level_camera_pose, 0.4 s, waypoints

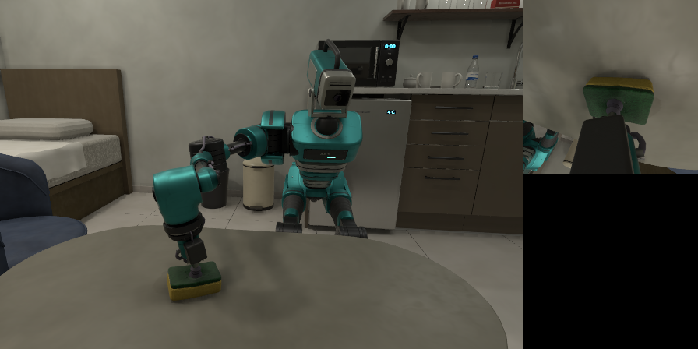R -118 340 519, 17 98 7, -83 19 -52, 40. Camera 863, 0 25 97, 100 -1 0
R471585380517598507417519448040

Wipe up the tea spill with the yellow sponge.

R483586385517598511427520435040
